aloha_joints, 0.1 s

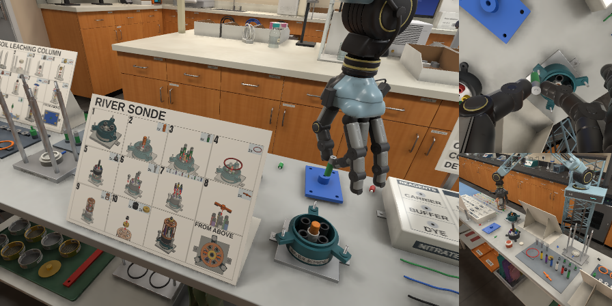R joints 36 49 -26 88 26 49 79, 516 -600 193, 0 0 -100, -86 -51 0, 8, tips 0 -16 176, 30 95 176, 0 15 178, -30 95 176. Torso joints 605. Base. Camera 3 -413 480, 86 6 -51, 11 -99 6
[0.627, 0.859, -0.450, 1.527, 0.447, 0.858, 1.375, 0.05, 0.000, -0.016, 0.176, 0.030, 0.095, 0.176, 0.000, 0.015, 0.178, -0.030, 0.095, 0.176, 0.605, 0.000, 0.000, 0.000]

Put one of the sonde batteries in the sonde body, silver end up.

[0.674, 0.867, -0.433, 1.591, 0.465, 0.786, 1.312, 0.00, 0.000, -0.006, 0.172, 0.030, 0.095, 0.176, 0.000, -0.001, 0.170, -0.030, 0.095, 0.176, 0.605, 0.000, 0.000, 0.000]
